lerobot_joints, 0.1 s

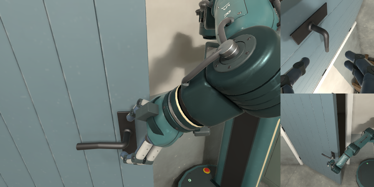R joints 7 -53 78 36 -45 88 -16, 594 157 1089, 32 -68 -66, 41 72 -55, 60, tips 0 -38 122, 10 37 123, -10 36 123. Torso joints 868. Camera 685 402 1296, -39 -82 -43, -89 45 -6
{"j1.pos": 7.1, "j2.pos": -52.7, "j3.pos": 77.9, "j4.pos": 36.4, "j5.pos": -45.0, "j6.pos": 88.2, "j7.pos": -15.6, "grip.pos": 56, "thumb_x.pos": 0.0, "thumb_y.pos": -37.6, "thumb_z.pos": 122.1, "index_x.pos": 9.7, "index_y.pos": 36.6, "index_z.pos": 123.1, "middle_x.pos": -9.7, "middle_y.pos": 36.2, "middle_z.pos": 123.3, "t1.pos": 867.6}

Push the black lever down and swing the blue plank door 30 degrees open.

{"j1.pos": 6.4, "j2.pos": -53.2, "j3.pos": 76.8, "j4.pos": 36.8, "j5.pos": -44.4, "j6.pos": 89.8, "j7.pos": -15.3, "grip.pos": 57, "thumb_x.pos": 0.0, "thumb_y.pos": -37.6, "thumb_z.pos": 122.1, "index_x.pos": 9.7, "index_y.pos": 36.9, "index_z.pos": 123.1, "middle_x.pos": -9.7, "middle_y.pos": 37.2, "middle_z.pos": 123.1, "t1.pos": 867.5}
